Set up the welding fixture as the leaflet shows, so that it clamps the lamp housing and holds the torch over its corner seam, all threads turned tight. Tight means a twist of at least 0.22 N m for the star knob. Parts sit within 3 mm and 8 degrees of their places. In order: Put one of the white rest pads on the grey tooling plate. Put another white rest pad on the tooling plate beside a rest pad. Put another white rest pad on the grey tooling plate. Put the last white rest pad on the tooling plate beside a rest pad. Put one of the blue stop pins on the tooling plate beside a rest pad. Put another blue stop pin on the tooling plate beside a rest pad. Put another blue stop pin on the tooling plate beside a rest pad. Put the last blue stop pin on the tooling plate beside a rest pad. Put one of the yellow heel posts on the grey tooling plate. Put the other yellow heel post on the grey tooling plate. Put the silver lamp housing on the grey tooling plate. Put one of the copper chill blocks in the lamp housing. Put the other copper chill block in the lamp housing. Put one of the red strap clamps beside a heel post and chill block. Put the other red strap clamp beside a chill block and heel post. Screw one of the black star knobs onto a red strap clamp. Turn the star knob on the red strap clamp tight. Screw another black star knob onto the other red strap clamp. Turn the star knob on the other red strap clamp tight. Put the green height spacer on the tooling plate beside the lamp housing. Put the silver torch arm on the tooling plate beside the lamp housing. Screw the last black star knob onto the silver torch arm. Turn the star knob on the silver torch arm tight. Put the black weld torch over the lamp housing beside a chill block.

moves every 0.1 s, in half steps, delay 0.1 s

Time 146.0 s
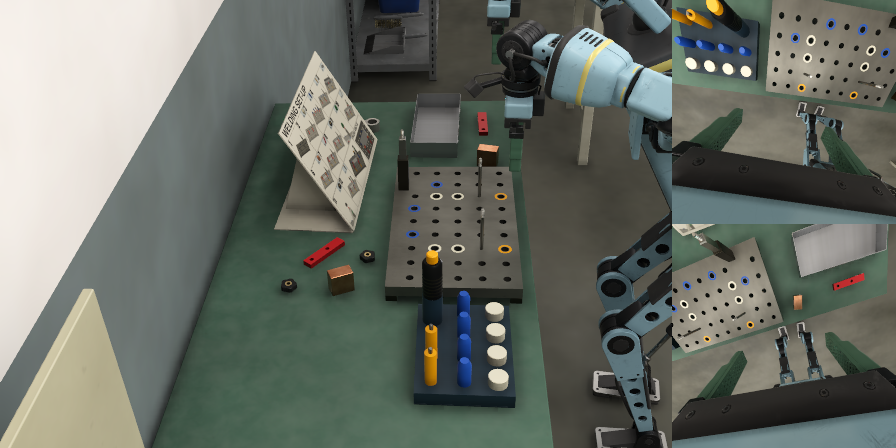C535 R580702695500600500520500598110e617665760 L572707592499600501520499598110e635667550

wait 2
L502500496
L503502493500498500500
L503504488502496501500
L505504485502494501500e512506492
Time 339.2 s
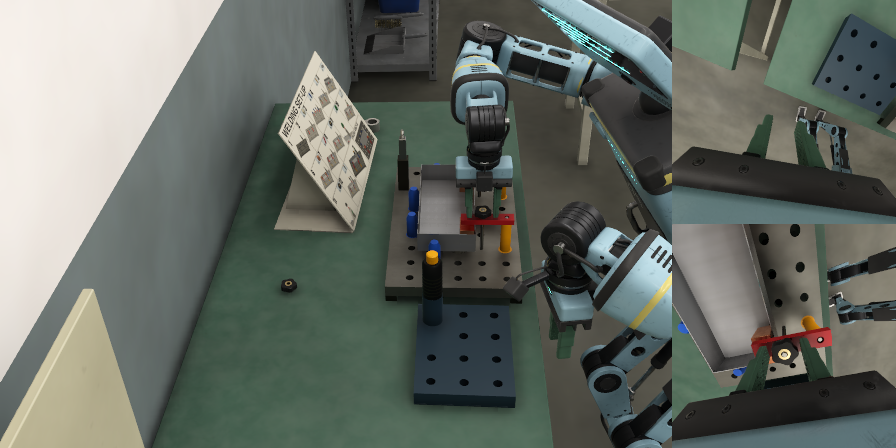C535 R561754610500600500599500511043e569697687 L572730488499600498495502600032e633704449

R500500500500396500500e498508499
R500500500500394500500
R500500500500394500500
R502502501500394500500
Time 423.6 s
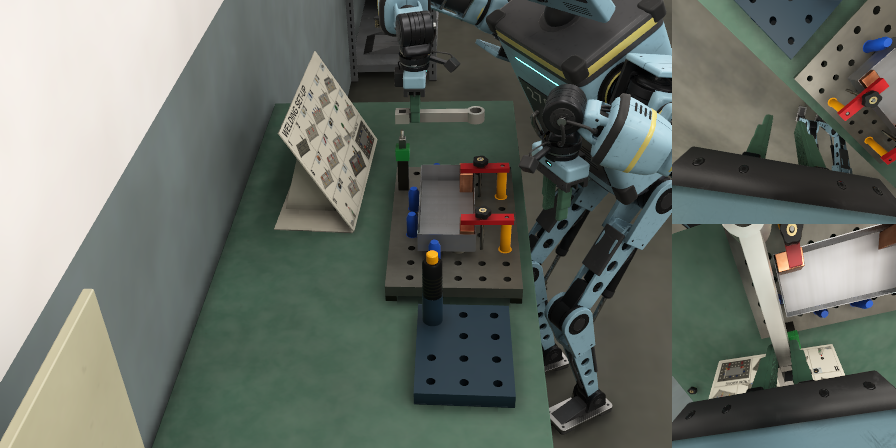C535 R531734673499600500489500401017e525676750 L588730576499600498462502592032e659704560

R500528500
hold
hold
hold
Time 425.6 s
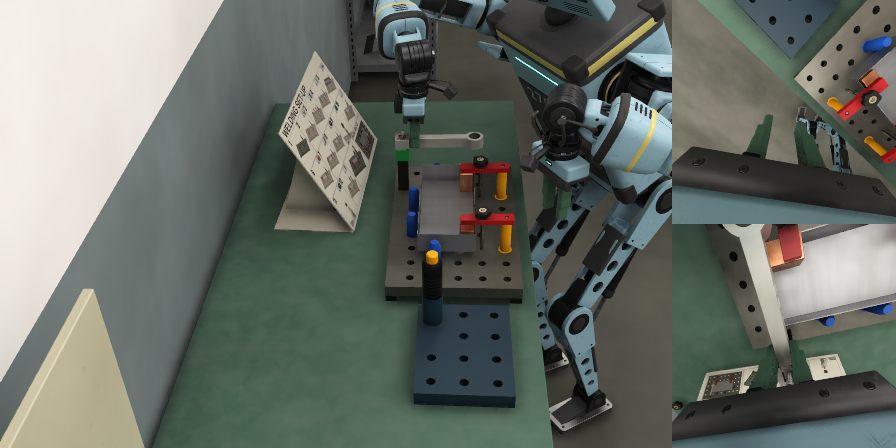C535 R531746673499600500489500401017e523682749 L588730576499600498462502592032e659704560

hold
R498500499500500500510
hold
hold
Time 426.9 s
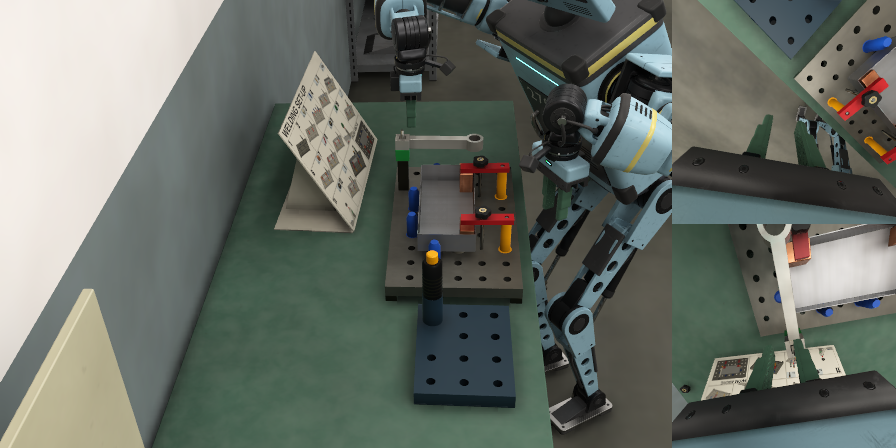C535 R528732682500600500497500400027e525677762 L588730576499600498462502592032e659704560

R465486598500476500526
R466494596500476500500e511516593
R466498596502476501500
R465500598502476501500
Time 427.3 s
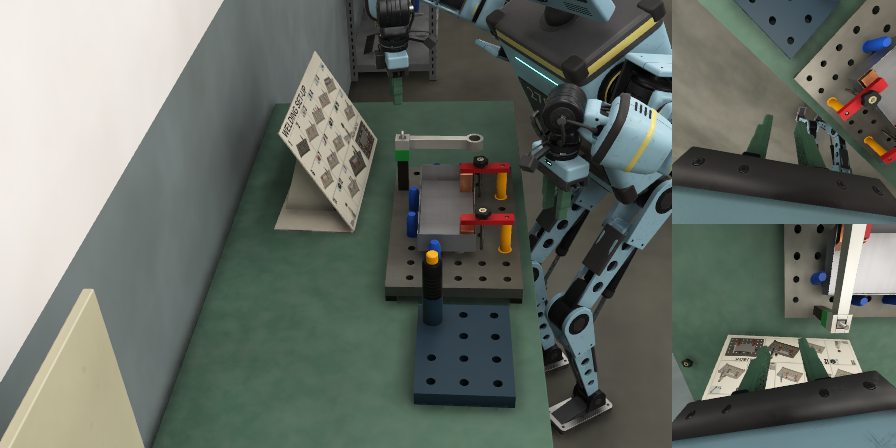C535 R520729704499600499516500401053e527681783 L588730576499600498462502592032e659704560

R465504598502476501500
R464508600500476500500
R463510597501476498500
R463514597503474499500e534532570
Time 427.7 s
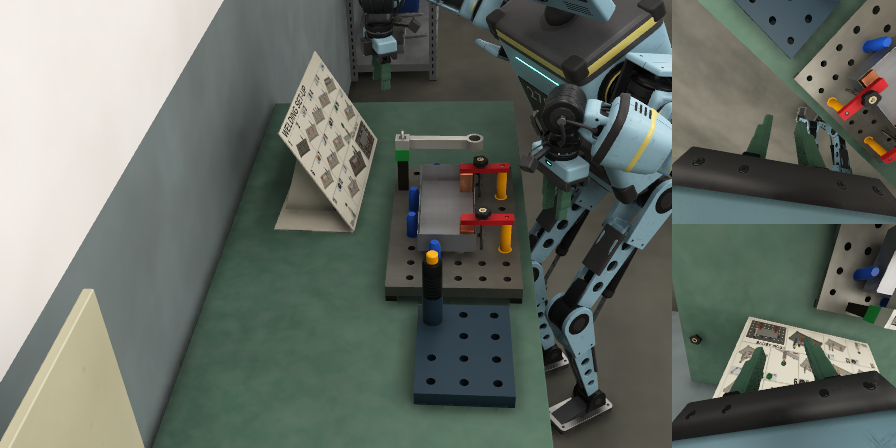C535 R512730726499600499534500406053e533689801 L588730576499600498462502592032e659704560

R465516598502474501500e540530568
R466518596500476500500
R467520595500476500500
R465526594502476501500
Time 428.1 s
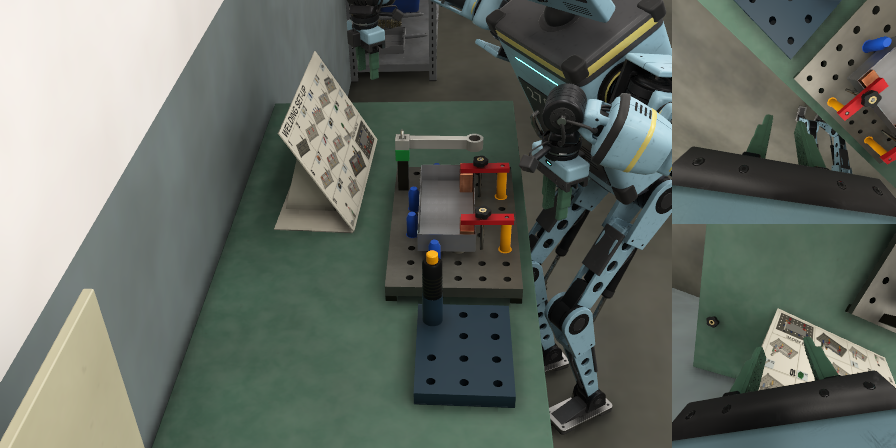C535 R504734747500600500551500414053e541697815 L588730576499600498462502592032e659704560

R465528594502476501500
R466532592500478500500
R467538593500478500500
R469544589502478501500
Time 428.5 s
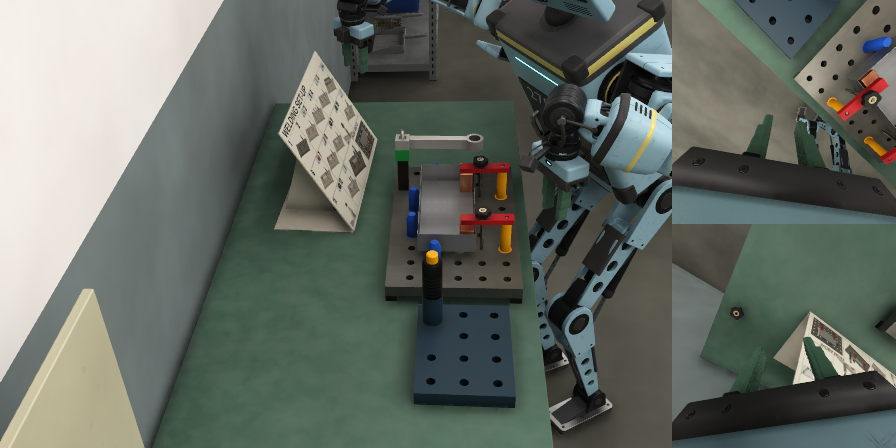C535 R497741768500600500566500424053e549704824 L588730576499600498462502592032e659704560

R469550585501478503500
R471558579501480503500
R474568574500482500500
R479578556500486500500
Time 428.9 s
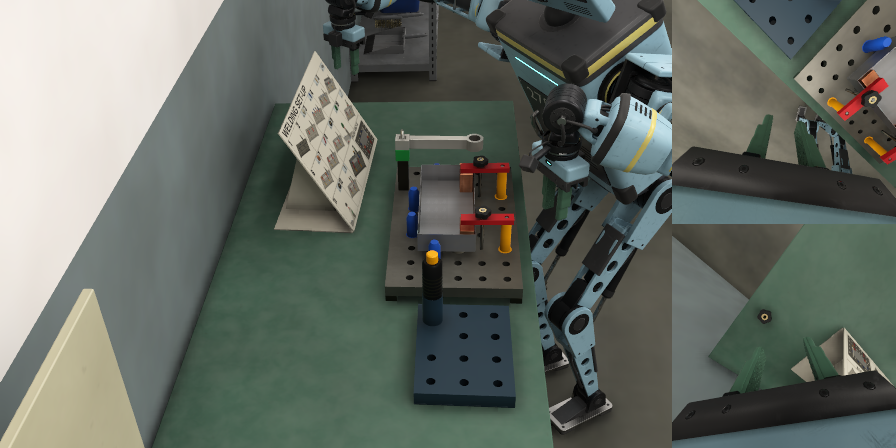C535 R490753787499600500577501436053e555709828 L588730576499600498462502592032e659704560

R485582539502490501500
R491570520
R498548505499498502500
R500526500
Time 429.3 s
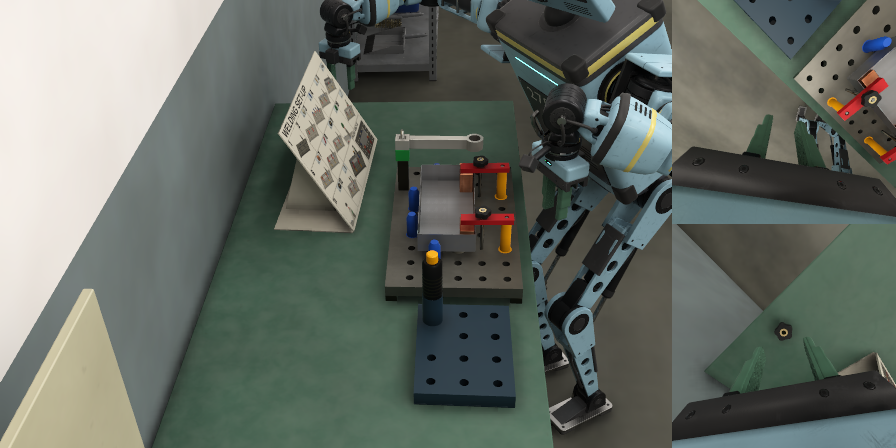C535 R487769794499600500581501441053e556712829 L588730576499600498462502592032e659704560

hold
hold
hold
R500514500
R500530500
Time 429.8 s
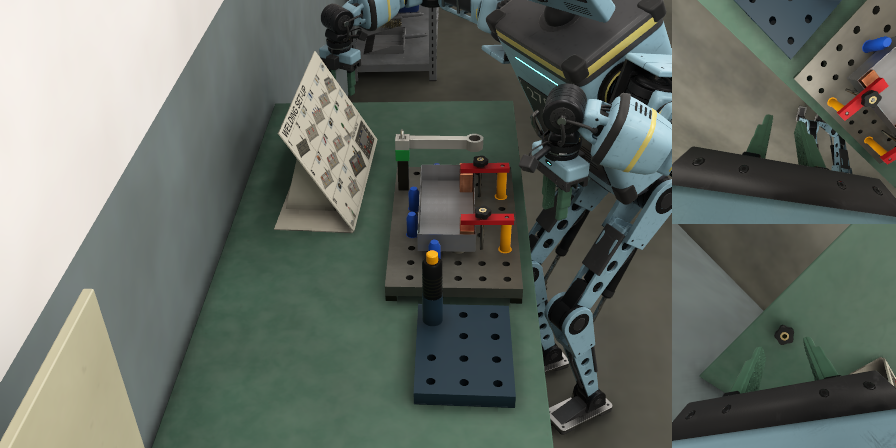C535 R487771794499600500581501441053e556712829 L588730576499600498462502592032e659704560

R501544498
R499552497
R500548500501500498500
R500536500
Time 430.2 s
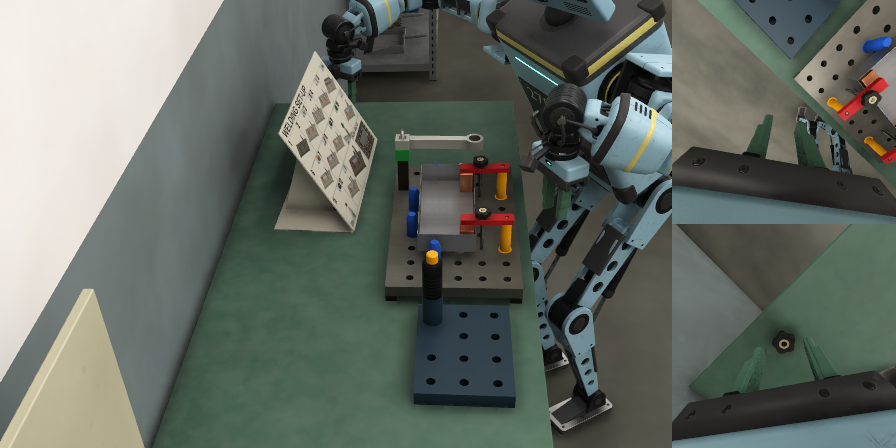C535 R487781794499600500581501441053e555713828 L588730576499600498462502592032e659704560

R500520500
R500510500499500502468
hold
hold
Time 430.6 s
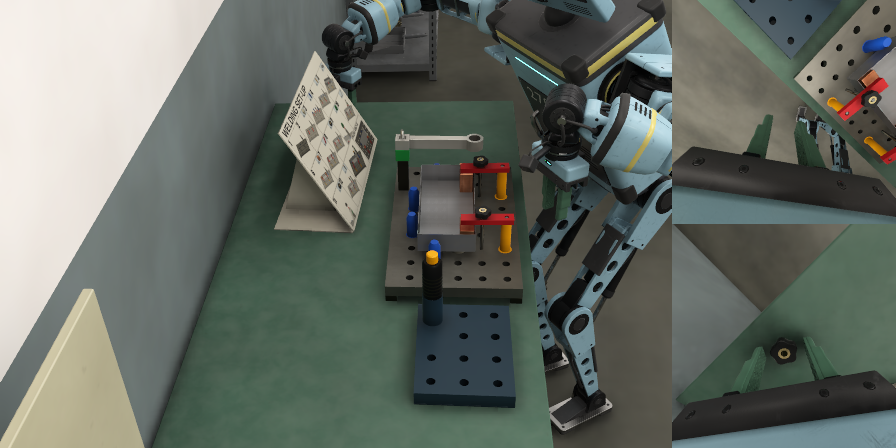C535 R487785794499600500581500441043e554713828 L588730576499600498462502592032e659704560

hold
R500496500
R500480500
R500456500
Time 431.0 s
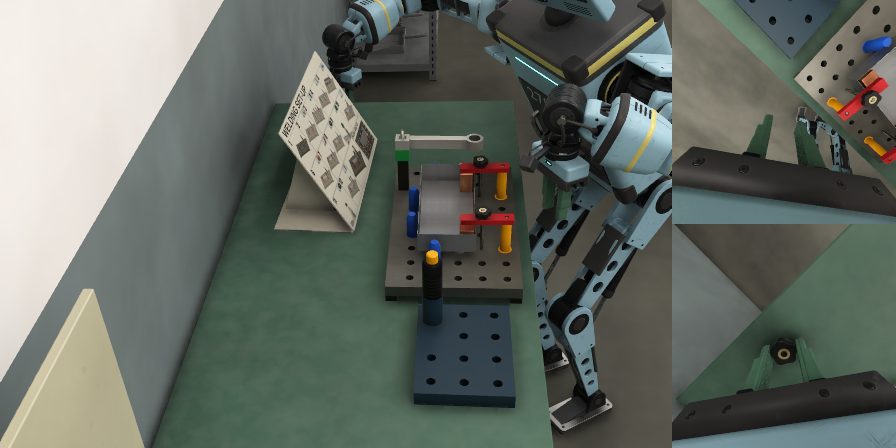C535 R487785794499600500581501441032e554713828 L588730576499600498462502592032e659704560

R500428500
R501404498
R502388496
R504388491501494498500
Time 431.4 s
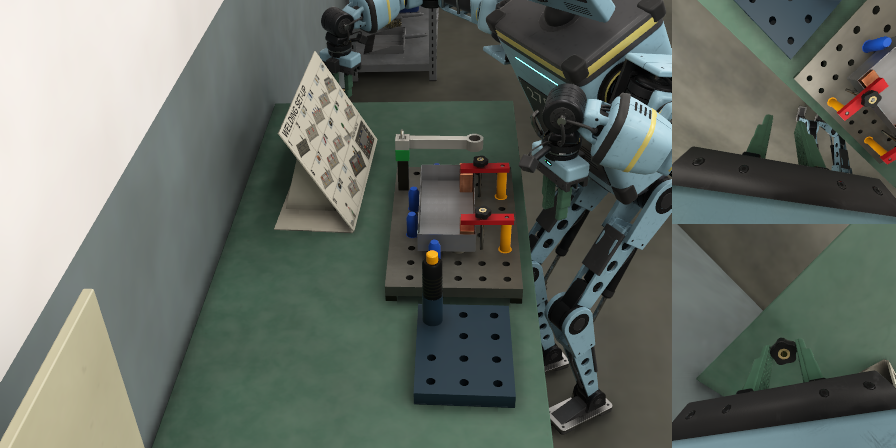C535 R487767793499600500581501441032e556711829 L588730576499600498462502592032e659704560

R512398464501478498500
R519410434501458498500
R525428410501444498500e469472477 Le499500502
R530442399500438500500
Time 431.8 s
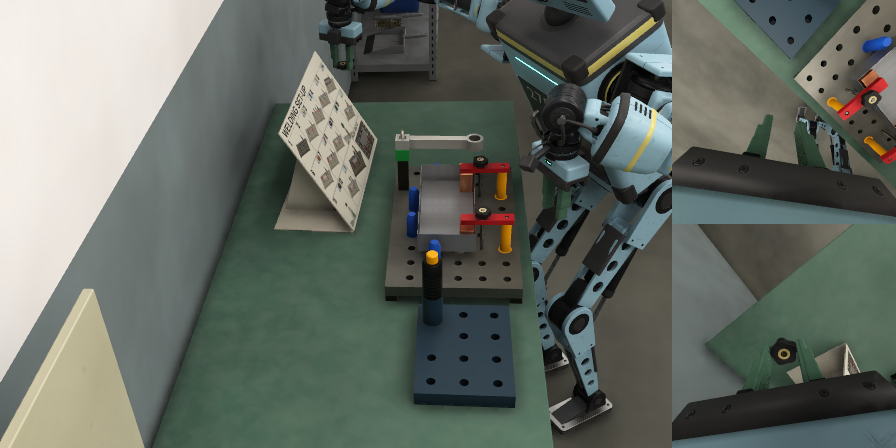C535 R490745784499600500592501461032e551707826 L588730576499600498462502592032e659704560

R532450394500434500500
R534458390501432498500
R533462386498430499500e454468451
R533468386498430499500e456464447
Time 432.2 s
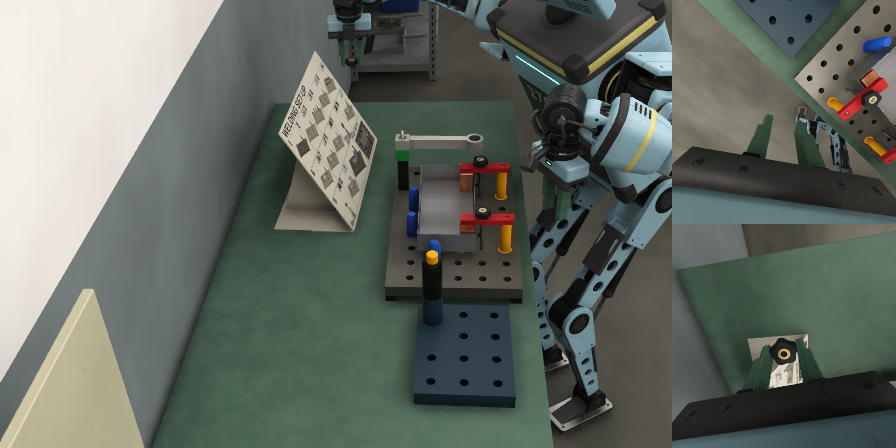C535 R498735760499600501599501511032e542701817 L588730576499600498462502592032e659704560

R534470388498430499500e454466440
R534474388500430500500e453470433
R534480388500430500500e455470425
R534482388500430500500e457474420
